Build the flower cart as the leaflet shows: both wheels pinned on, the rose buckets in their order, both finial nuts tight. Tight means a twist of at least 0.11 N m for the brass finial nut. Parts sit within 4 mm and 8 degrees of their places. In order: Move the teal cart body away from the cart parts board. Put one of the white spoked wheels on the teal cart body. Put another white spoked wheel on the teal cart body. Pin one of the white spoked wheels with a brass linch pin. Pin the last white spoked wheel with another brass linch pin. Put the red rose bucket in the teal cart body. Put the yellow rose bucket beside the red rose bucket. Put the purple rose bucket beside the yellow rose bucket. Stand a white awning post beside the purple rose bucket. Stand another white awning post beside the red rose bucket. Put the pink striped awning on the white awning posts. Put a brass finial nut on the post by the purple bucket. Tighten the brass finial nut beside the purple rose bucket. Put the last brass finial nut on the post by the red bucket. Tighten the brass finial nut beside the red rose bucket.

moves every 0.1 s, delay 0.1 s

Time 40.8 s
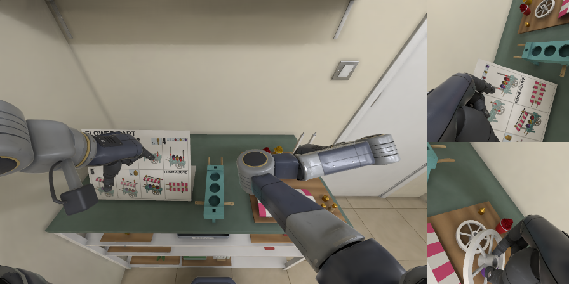C541 R580614342494600505454493588006t516530624i516558625m507545563r490543556l478542551e527578311 L449575308477596518437500422072t515512623i515394624m506457575r490460566l479461559e375557263 E500541

R487499491497508512500e495474502 L522519493504512504500
R487499491498508512500e497474501 L523519493504512503500
R487499491498507512500e498473501 L524518493504512503500
R486499490498506512500e500476501 L525517493505513503500
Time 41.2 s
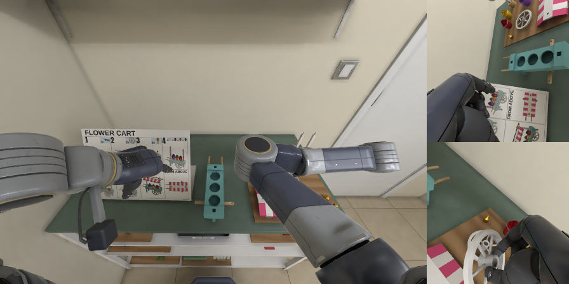C541 R574613338476597502467489594006t516530624i516558625m507545563r490543556l478542551e524566311 L459583306476593528424499435072t515512623i515394624m506457575r490460566l479461559e377558269 E500541

R487499490499505512500e501476500 L526517494505514502500
R486500491499504512500t501526490i504477490e505475501 L526517494505514502500e510503519
R485501490499503512500e507477500 L522514494504512502500
R489499492500502509500 L512506496503507501500
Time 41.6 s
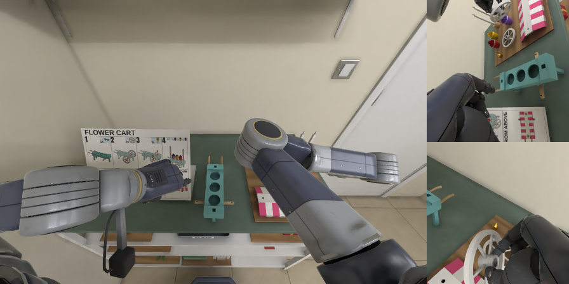C541 R566613335458591503476486596006t515530624i518559625m506545563r490543556l478542551e525556311 L470591305479589539412500452072t515512623i515394624m506457575r490460566l479461559e381559278 E500541

R495500496500501505500t504525491e503494500 L504502498
R499499499
Rt509524491i501476489
hold
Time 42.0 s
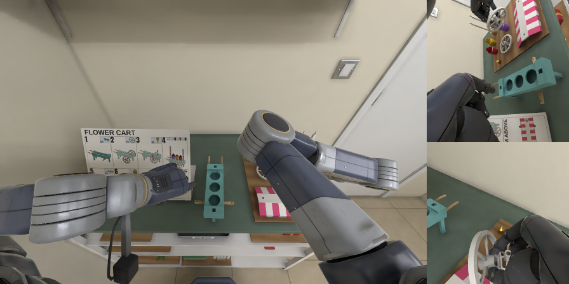C541 R564612333453588504479484596005t511532623i520559626m506545563r490543556l478542551e526550311 L472592304480589541410500456072t515512623i515394624m506457575r490460566l479461559e383558281 E500541

hold
hold
Ri505477490 L500499497
hold
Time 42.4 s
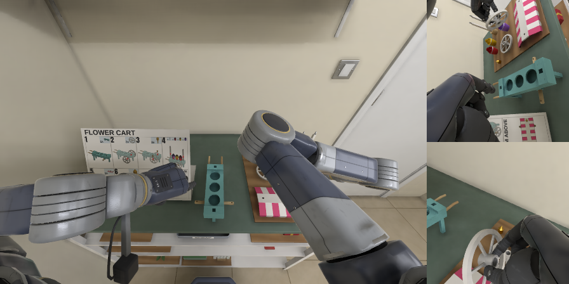C541 R564613333453588504478484596006t518531624i516559625m507545563r490543556l478542551e526550311 L472592304480589541410500456072t515512623i515394624m506457575r490460566l479461559e383558281 E500541

hold
hold
R499500498501503500500e498494499
R497501498501506501500t501525490e496488497
R494502497500509501500e495484495
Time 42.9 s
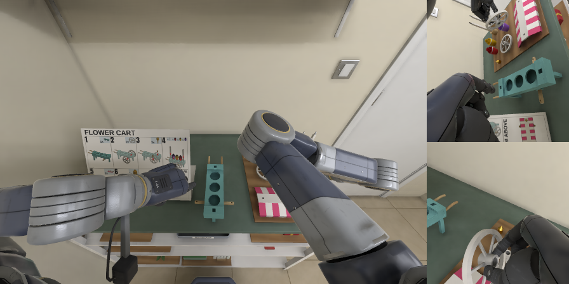C541 R564613333453588505480484597006t518531624i516559625m507545563r490543556l478542551e526550311 L472592304480589541410500456072t515512623i515394624m506457575r490460566l479461559e382559281 E500541

R493502496500511502500
R492502497500513502500
R492504497500513502500 L501500499
R492503497501512502500
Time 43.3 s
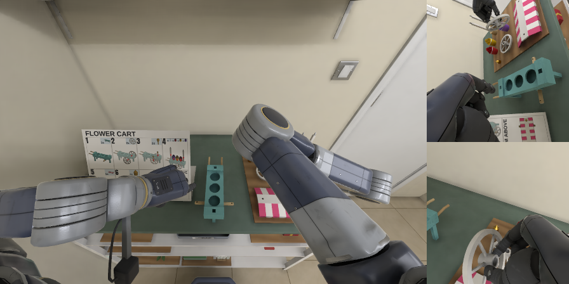C541 R561615333452587513497484599006t518531624i516559625m507545563r490543556l478542551e522546309 L472593304480589541410500456072t515512623i515394624m506457575r490460566l479461559e382559281 E500541

R492503497500512502500t500524491
R494502497500509501500e485499491
R497500497500506500500
R499500498500503500500
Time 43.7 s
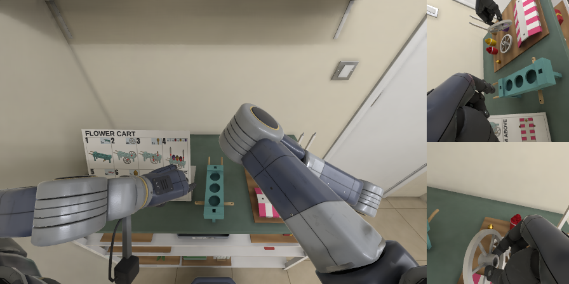C541 R557616332452585521514483598006t517531624i516559625m507545563r490543556l478542551e516544305 L472593304480589541410500456072t515512623i515394624m506457575r490460566l479461559e383559281 E500541

hold
hold
hold
Re496510500
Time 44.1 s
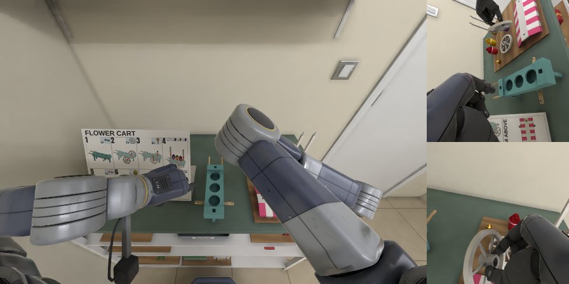C541 R557616332453585523517483597006t516531624i516559625m507545563r490543556l478542551e514543304 L472592304480589541410500456072t515512623i515394624m506457575r490460566l479461559e383559281 E500541

Re487528498
Re483541496
Re485545495
Re487545493
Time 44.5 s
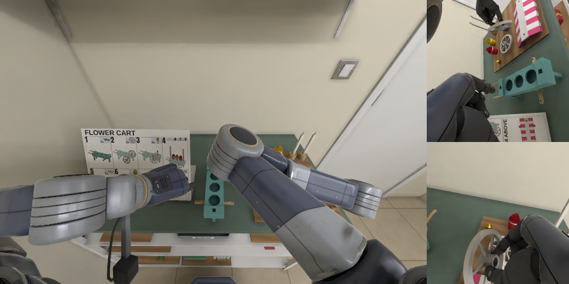C541 R557616332453585522516483597006t516531624i516559625m507545563r490543556l478542551e510554303 L472592304480589541410500456072t515512623i515394624m506457575r490460566l479461559e383559281 E500541

Re491546491
R501500499e493547489
Re497545487
Re500544486
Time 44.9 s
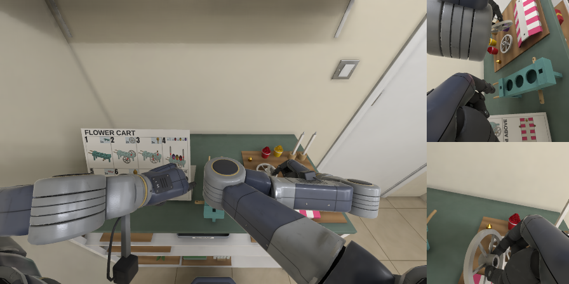C541 R557615332453586522516483597006t516531624i516559625m507545563r490543556l478542551e505574299 L472592304480589541410500456072t515512623i515394624m506457575r490460566l479461559e383559281 E500541

Re503543485
Re506542484
Re508540482
Re511538481
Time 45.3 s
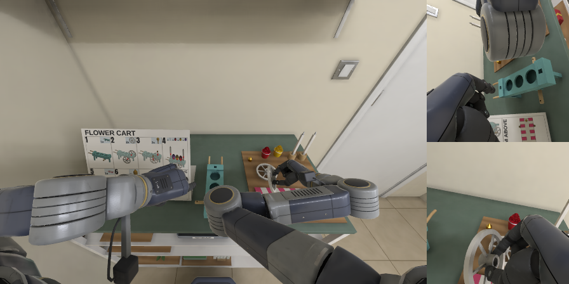C541 R557616332453586522516484597006t516531624i516559625m507545563r490543556l478542551e506593293 L472592304480589541410500456072t515512623i515394624m506457575r490460566l479461559e383559281 E500541

Re514537480
Re516536480
Re518533479
Re521531478
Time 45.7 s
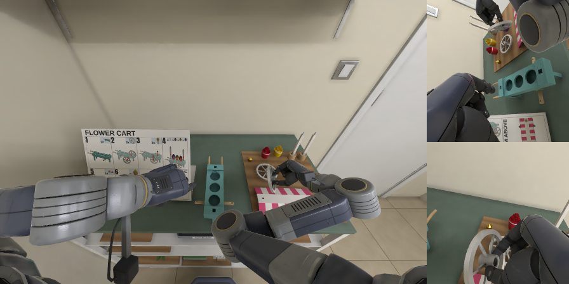C541 R557616332453586522516484597006t516531624i516559625m507545563r490543556l478542551e512610284 L472592304480589541410500456072t515512623i515394624m506457575r490460566l479461559e383559281 E500541

Re523529478
Rt500524491i504476490e525527478
Re520520482
hold
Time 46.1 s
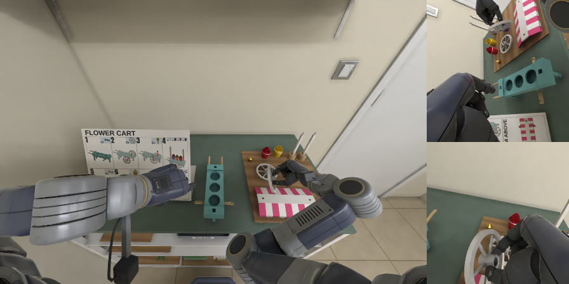C541 R557616332453586522516484597006t515531624i518559626m506545563r490543556l478542551e522623274 L472592304480589541410500456072t515512623i515394624m506457575r490460566l479461559e383559281 E500541

hold
R499500498502499502500t507523491i500476489 L505503500499502500500
R499500497503497504500t509520493i499479491 L511507501498505500500
R498501497503495505500t510518494i499481492 L515511501498508499500
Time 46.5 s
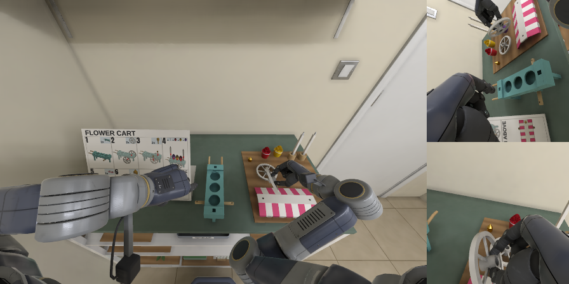C541 R557616332452585523516482597004t509532623i520558626m506545563r490543556l478542551e525625272 L473593304480589541410500457072t515512623i515394624m506457575r490460566l479461559e383559282 E500541

R497502496504494506500t510518494i502483493e506504497 L518515501499510499500
R495503495504493508500t506517494i503484494e510509489 L519517501499511500500
R494504494504493509500t503517495i503485495e511511483 L520518501499511500500
R493505493505494509500t500516495i502486495e509511479 L521519500499510499500
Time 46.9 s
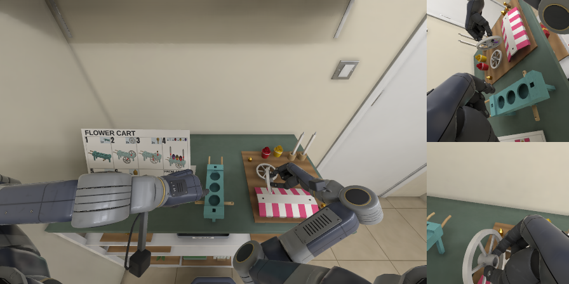C541 R554616331442578523509478597006t518530624i516559626m506545563r490543556l478542551e527627269 L481599305487590541405499470072t515512623i515394624m506457575r490460566l479461559e386564286 E500541

R491506493505494509500t500515495e508512475 L520520500500510499500
R490506493504494509500e509511472 L519520500500510500500
R489507492504495509500t500515496e509510469 L518520499501509500500
R488508492504496510500e505507469 L518521499503509500500
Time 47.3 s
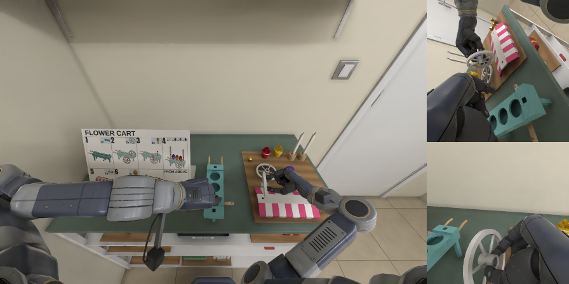C541 R549619328429567522503472596007t517530624i516559626m506545563r490543556l478542551e531632259 L491610306494591542401499487072t515512623i515394624m506457575r490460566l479461559e391570291 E500541

R487509492504496510500 L517522498504509500500
R488510492504496509500 L514520498506507499500
R488510492503497508500 L511518498506506499500
R490508493501498506500 L508514497505505500500
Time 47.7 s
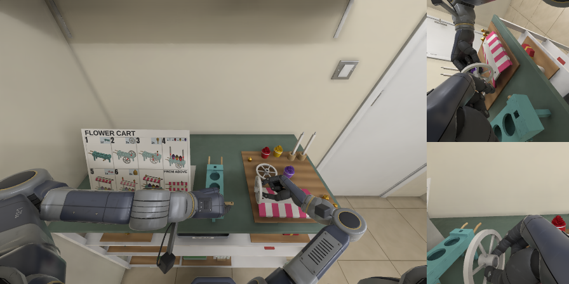C541 R543623325419554521502466594007t516530624i516559626m506545563r490543556l478542551e528632251 L498619306500587549400500499072t515512623i515394624m506457575r490460566l479461559e395578295 E500541

R492506494501498504500 L506510497504504500500
R496504496501499502500 L504505498
R499501498500500501500 L502501499501500500500
Rt500514495i502486495
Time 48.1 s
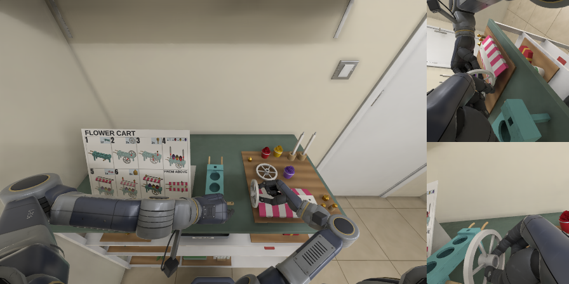C541 R540625323415549520502465594007t516530624i516559626m506545563r490543556l478542551e521630252 L500623305502585552400500503072t515512623i515394624m506457575r490460566l479461559e397582295 E500541

hold
hold
Rt501514496 L500502499
L500505500
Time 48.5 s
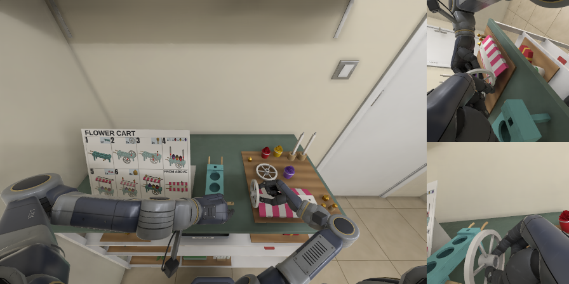C541 R540625323415549520502466594007t516530624i516559626m506545563r490543556l478542551e521630252 L500623305502585553400500503072t515512623i515394624m506457575r490460566l479461559e397582295 E500541

L500508502
L500511502
L500512501
L500511501501501500500
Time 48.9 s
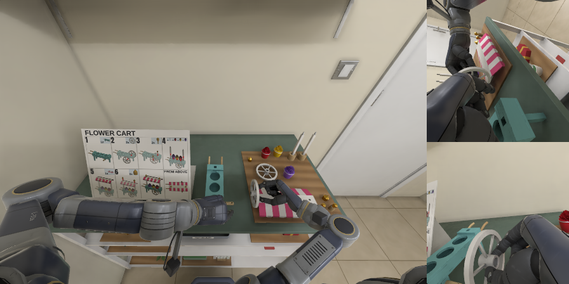C541 R540625323416549520502466594007t516530624i516559626m506545563r490543556l478542551e521630252 L500627306502585553400500503072t515512623i515394624m506457575r490460566l479461559e397584293 E500541

L500509501
L500506501500500500500
hold
hold
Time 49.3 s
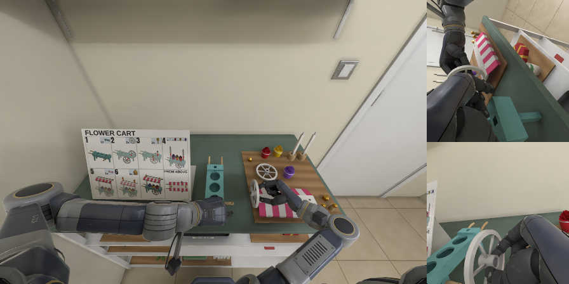C541 R540625323416550520502466594007t516530624i516559626m506545563r490543556l478542551e521630252 L500631307502585553400500504072t515512623i515394624m506457575r490460566l479461559e396587292 E500541

L500500499
hold
Lt500496501i500504501
hold
Lt500495501i500505501
Lt500493501i500508501
Lt500494500
Lt500495500i500505500
Lt500496500i500504500
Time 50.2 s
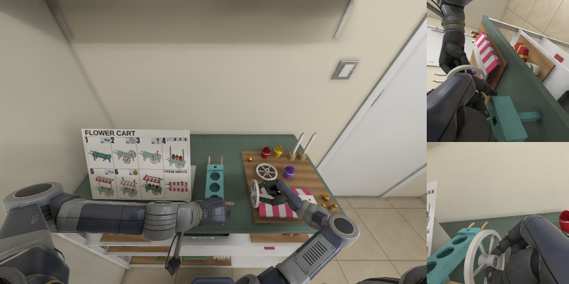C541 R540625323416549520502466594007t516530624i516559626m506545563r490543556l478542551e521630252 L500631307502585553400500504057t515503625i516405626m506457575r490460566l479461559e396587292 E500541

Lt500495500i500504500
Li499505500
Lt499496500i499504500
Lt500496500i500504500
Lt500496500i500504500
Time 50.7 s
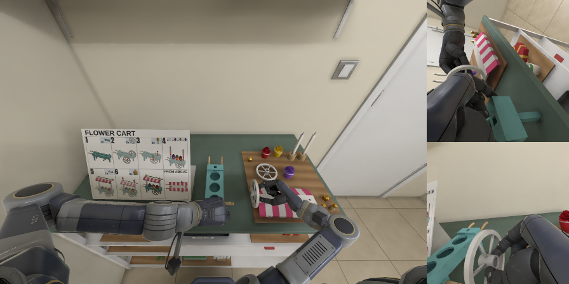C541 R540625323416549520502466594007t516530624i516559626m506545563r490543556l478542551e521630252 L500631307502585553400500504047t515496624i515412626m506457575r490460566l479461559e396587292 E500541

Lt500499500i500504500
Lt500496500m500500499
Lt500488500i501511500m500500497r500500497l500500498
Lt501480499i502519499l501500497
Lt501479499i502520499m500500497r500500497
Lt501478498i501521498m500500497r500500497l501499497
Li501521498m500500497r500500497
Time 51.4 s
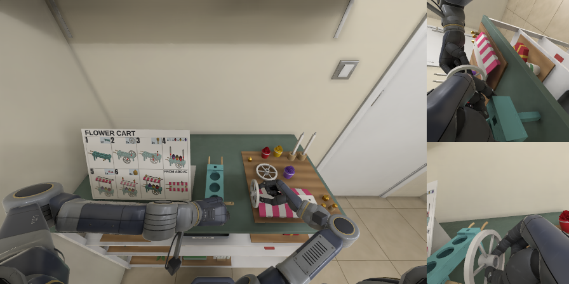C541 R540625323416549520502466594007t516530624i516559626m506545563r490543556l478542551e521630252 L500631307502585553400500504043t515494624i515414626m506457572r490460563l479461557e396587292 E500541

Lm500500497r500500497l500500498
Lm500500497r500500497l500500498
L500499499
L501497500499500500500m500500497r500499497l500499498
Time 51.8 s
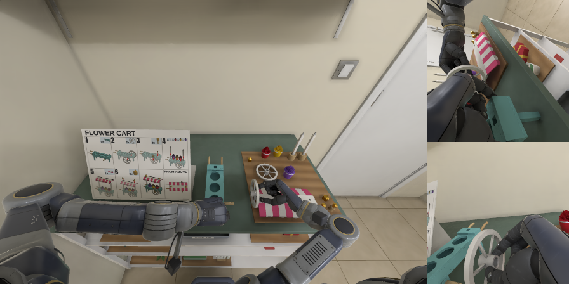C541 R540625323416549520502466594007t516530624i516559626m506545563r490543556l478542551e521630252 L500631307502585553400500504043t515494624i515414626m506457568r490460560l479460554e396587292 E500541

L501495501498500500500
L500494502497500500500m500500497l500499498
L500493502496500500500e499484506
L500492503496500500500m500499498r499499499l500499499
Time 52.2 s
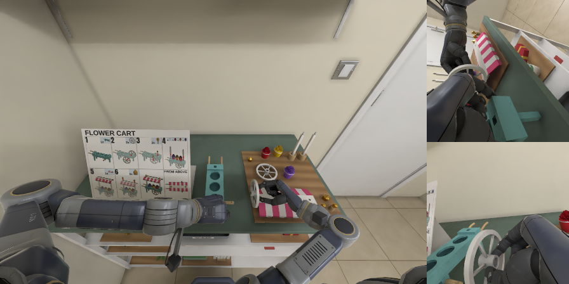C541 R540625323416549520502466594007t516530624i516559626m506545563r490543556l478542551e521630252 L500629308502586550400500504043t515493624i515414626m506457565r490459557l478459552e396584293 E500541

L500491504495500500500
L500491505495500500500
L501491504495500500500m500499500r500498499
L501492503496500500500
